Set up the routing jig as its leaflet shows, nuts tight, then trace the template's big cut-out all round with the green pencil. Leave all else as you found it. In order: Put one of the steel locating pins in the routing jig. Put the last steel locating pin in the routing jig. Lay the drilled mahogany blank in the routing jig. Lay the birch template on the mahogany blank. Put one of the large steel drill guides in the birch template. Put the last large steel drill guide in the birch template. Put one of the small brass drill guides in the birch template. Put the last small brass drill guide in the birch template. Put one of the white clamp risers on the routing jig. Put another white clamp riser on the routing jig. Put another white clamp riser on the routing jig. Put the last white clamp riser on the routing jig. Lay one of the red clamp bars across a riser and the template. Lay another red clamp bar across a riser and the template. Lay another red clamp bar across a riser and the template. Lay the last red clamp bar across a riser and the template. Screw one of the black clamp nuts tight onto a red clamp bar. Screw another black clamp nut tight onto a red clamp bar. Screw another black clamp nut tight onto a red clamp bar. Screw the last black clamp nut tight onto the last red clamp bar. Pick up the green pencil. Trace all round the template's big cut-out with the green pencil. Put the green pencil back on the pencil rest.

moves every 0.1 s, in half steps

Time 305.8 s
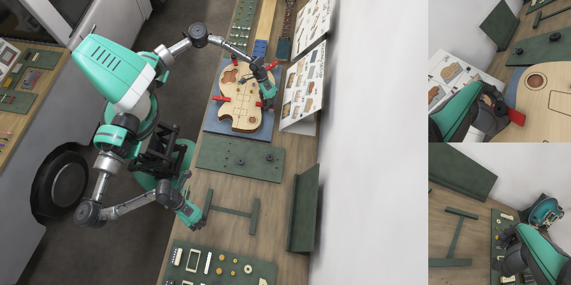C564 R464772300500600501578500437028t515525624i521568625m504569625r488569622l473571609e365751299 L548801451500600501441500581029t515475624i524431625m506430625r490460561l479460555e466743517

Lt503466487i498519494m500519493l500500498
Lt504462484i497521493m499521492r500499497l500500498
Li497521493l500499498
hold
Lr499499499l500499499
L499500502500508500500
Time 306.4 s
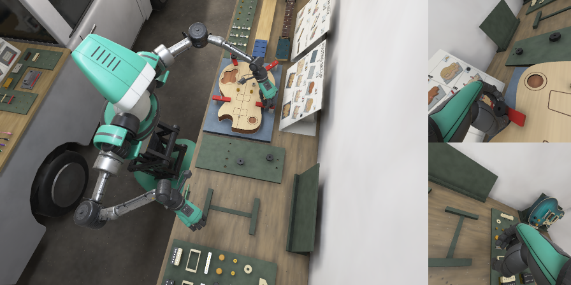C564 R464772300500600501578500438028t515525624i521568625m504569625r488569622l473571609e365751299 L548801451500600501441500581028t515474624i524432625m505430625r490459557l479460552e466743517

L499500502500522500500
L501500502500534500500t503463484r500498499l500499499
L499500502500538500500
L499500502500538500500
L499498502499538502500t497463484m501518492
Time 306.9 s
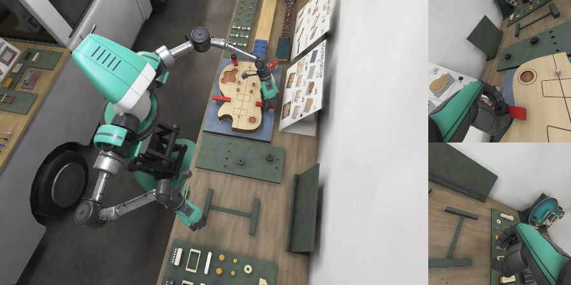C564 R464772300500600500578500438028t515525624i521568625m504569625r488569622l473571609e365751299 L548801451501600500466500594028t521474624i523431625m504432625r490457556l478458551e469747513

L498498501499532502500
L498498501500524500500t494463484e511498476
L498498501500516500500
L498498501500514500500
L498498501500514500500t492463485m501517493
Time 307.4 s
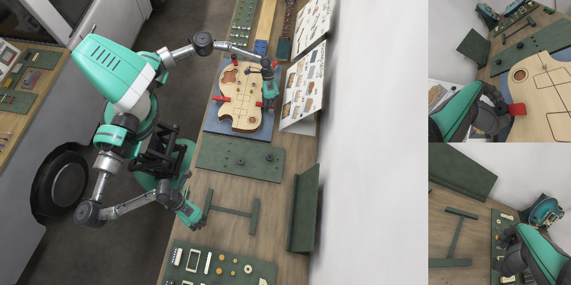C564 R464772300500600500578500438028t515525624i521568625m504569625r488569622l473571609e365751299 L548801451500600500486500599028t521474624i523431625m505432625r490457556l478458550e471748507

L499500502502514501500
L499500502502514501500t491464485
L499498502500514500500
L498498501500516500500t490465485i498521493m500516493
L499500502500500500500
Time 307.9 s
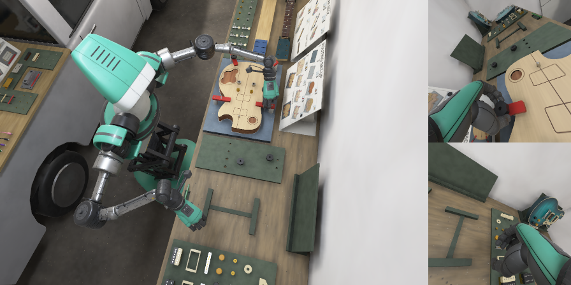C564 R464772300500600501578500438028t515525624i521568625m504569625r488569622l473571609e365751299 L548801451500600500497500600028t520475624i523431625m505432625r490457556l478458550e473750503

hold
Lt490465485
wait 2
Lt492467486i498519494
Lt495484496i499509498m501508498
Lt500501500i500500501m500501500
Li500499500m500499500
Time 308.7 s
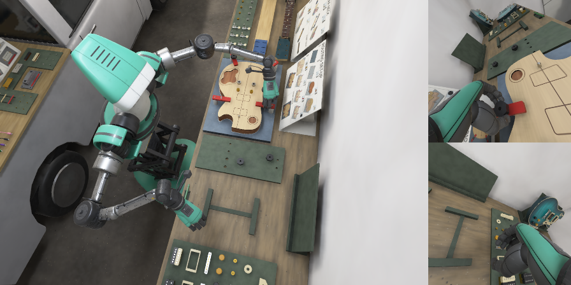C564 R464772300500600501578500437028t515525624i521568625m504569625r488569622l473571609e365751299 L548801451500600500494500600030t520476624i523430626m505431626r490457556l478458550e473749504

Lt499501500i500499500m500498500
Lt498501499i500498499m500498499
Lt498503500i500497500m500497500
Lt497510500i500491500m500491500r500501502l500501501
Lt497511500i500490500m501489500r500502506l501502505
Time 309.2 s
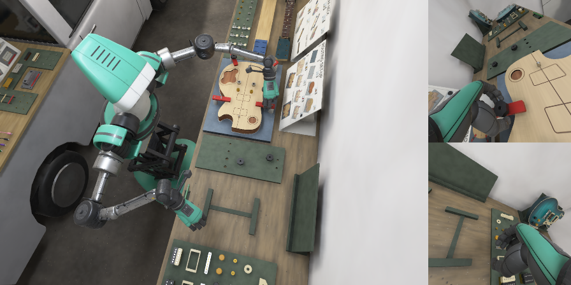C564 R464772301500600500578500438028t515525624i521568625m504569625r488569622l473571609e365751299 L548801451500600500494500600036t519478624i523426626m505428625r490457556l478458550e473750504

Lt497507500i500494499m501493500r500502504l500502504
Lm501498500r500503504l501501506
Li500501500r500502504
Ll501500504
Ll500500502
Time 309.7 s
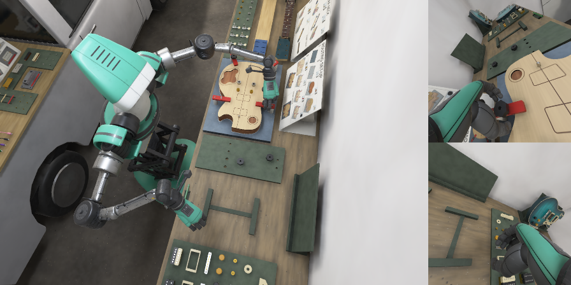C564 R464772301500600500578500438028t515525624i521568625m504569625r488569622l473571609e365751299 L548801451500600500494500600053t516487624i523419625m506419625r490461563l479461558e473750504

Lr500500502
L499484487500496500500r500499501l500500501
L501464469500490500500r500499501
L499464439500480500500r500499501
L497484410500470500500
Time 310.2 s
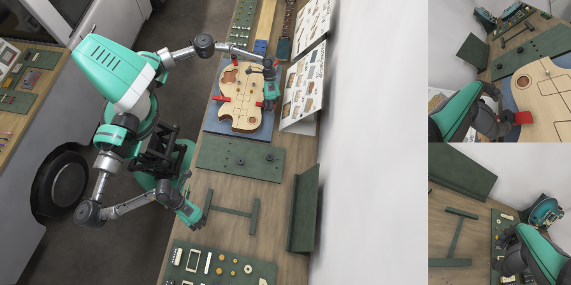C564 R464772301500600500578500438028t515525624i521568625m504569625r488569622l473571609e365751299 L549796444500600500486500599053t516487624i523420626m506419625r490460565l479461560e473747503

L497498395500466500500e506480473
L499502394500464500500e507476460
L502500392501462498500e508476450
L500498392499462498500e509474440
L498498391499464498500
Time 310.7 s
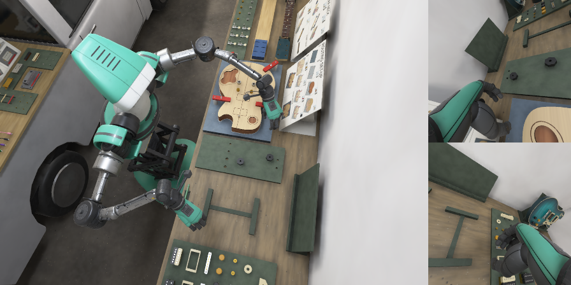C564 R464772301500600500578500437028t515525624i521568625m504569625r488569622l473571609e365751299 L548796415499600501454499589053t516487624i523420626m506419625r490460566l479461560e475741490

L499494389501464498500
L500498390500462500500
L502500390499462498500
L502514405501468498500e484504398
L500534429501476498500e485514415
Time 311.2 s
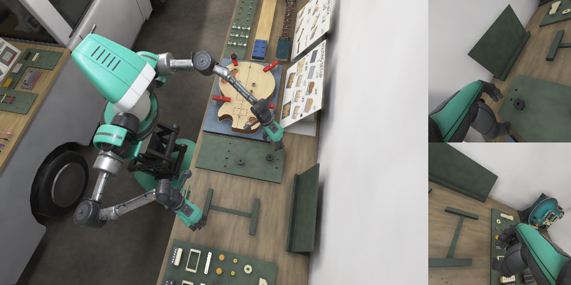C564 R464772300500600500578500438028t515525624i521568625m504569625r488569622l473571609e365751299 L549797386499600501427499569053t516487624i523420626m506419625r490460566l479461560e474739464

L500546456499484498500
L501552482501492498500
L502538494
hold
L500502500
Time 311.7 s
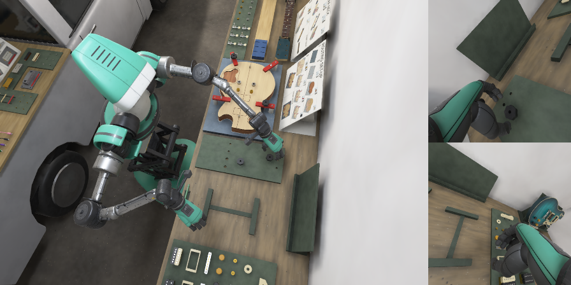C564 R464772301500600500578500438028t515525624i521568625m504569625r488569622l473571609e365751299 L549807380500600501422499563053t516487624i523420626m506419625r490460566l479461560e473745456

hold
Lt499499500m500501500
L499512502t500496500i500501500m500502500
L498532501t500492499i500504499m500504499r500500498l500500498
L498542499498498499500t500499500i500501500m500501500r500500501l500501500
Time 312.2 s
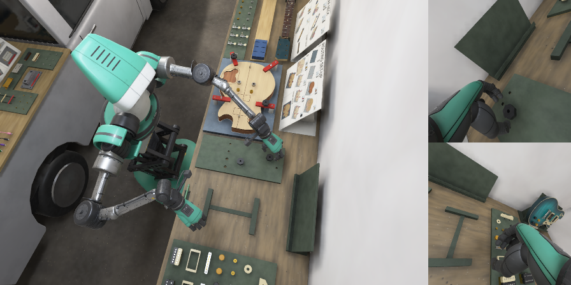C564 R464772301500600500578500438028t515525624i521568625m504569625r488569622l473571609e365751299 L549810380500600501422499563048t515484624i523421625m506421625r490460566l479461559e473746456

L500540500m500499500r500500501
L500532500500500500500r500500501
L499526498
L501516498t500501500
L500508500
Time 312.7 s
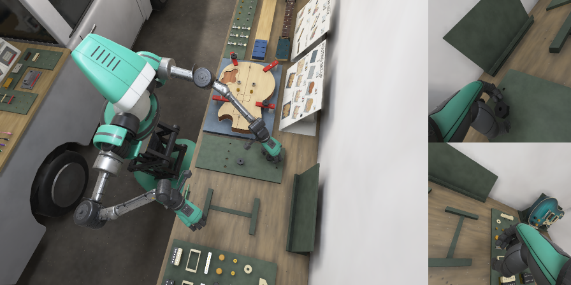C564 R464772300500600500578500437028t515525624i521568625m504569625r488569622l473571609e365751299 L548818380500600500422500563049t515485624i523421626m506421625r490460566l478462560e473751455

hold
hold
Lt500499500i500501500
Lt500495500i500505500m500505500
hold
Lt500495500i500505500m500505500
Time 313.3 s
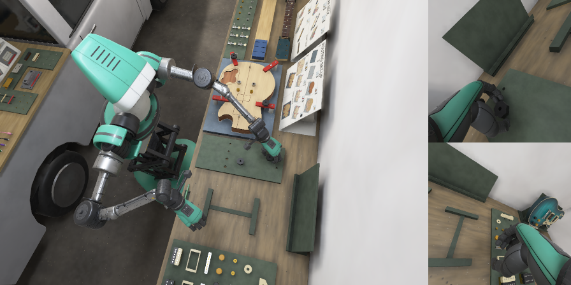C564 R464772300500600500578500438028t515525624i521568625m504569625r488569622l473571609e365751299 L549818380500600500422500563042t515481624i523425626m506425625r490460566l478462560e473751455

Lt500496500i500505500m500505500
Lt500497500i500506500m500505500
Lt500497500i500505500m500505500
Lt500497500i500506500m500505500
Lt500501500i500501500m500501500
Lt500494499i500503499m500502499r500500499l501499499
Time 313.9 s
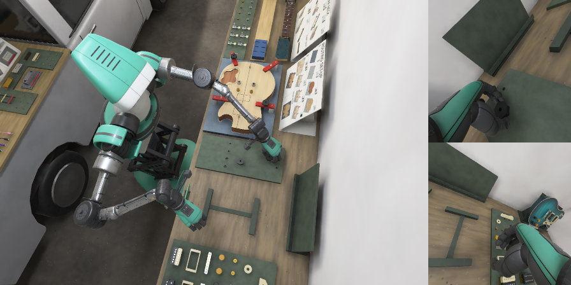C564 R464772300500600500578500438028t515525624i521568625m504569625r488569622l473571609e365751299 L549818380500600500422500563033t515479624i524431626m506431626r490460566l478462560e473751455

Lt501486497i499505498m500505498r500500497l501499498
Lt501481496i499508498m500507497l501499497
Lt501483496r500500497
Lt501483496i499509498m500509497r500500497l500500498
Lr500500497l500500498
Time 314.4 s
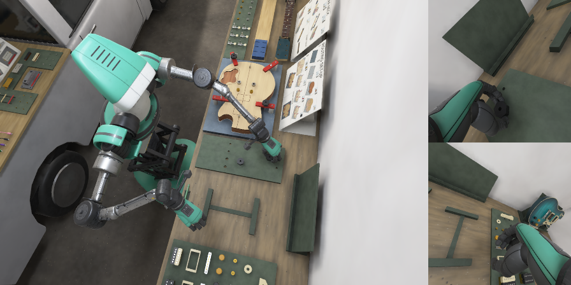C564 R464772300500600500578500438028t515525624i521568625m504569625r488569622l473571609e365751299 L549818380500600500422500563031t515477624i524432625m507431625r490460562l479460556e473751455

Lr500500497l500500498
Lr500500497l500499498
hold
Lr500499497l500499498
hold
hold
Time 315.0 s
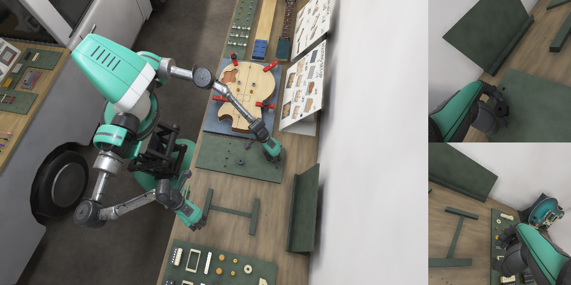C564 R464772300500600500578500438028t515525624i521568625m504569625r488569622l473571609e365751299 L549818380500600500422500563030t515477624i524432625m507431625r490459557l478459553e473751455

L499484502t502483496r499499499l500499498
L499466502
L499440502
L498418501m499508498r500498499
L501404513500498500500
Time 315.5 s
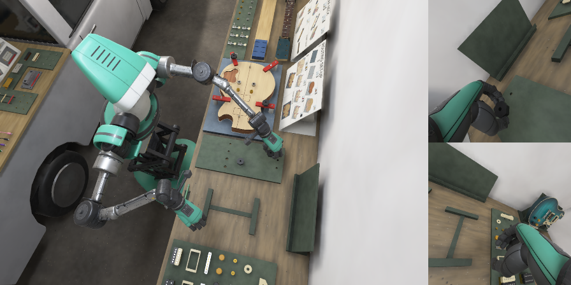C564 R464772300500600501578500438028t515525624i521568625m504569625r488569622l473571609e365751299 L549806380500600500422500563030t515477624i524432625m507431625r490458556l478458551e473745457

L502406530500494500500
L505428562499488502500
L510458588499484502500e503450576
L512482603500482500500
L511494607502482501500
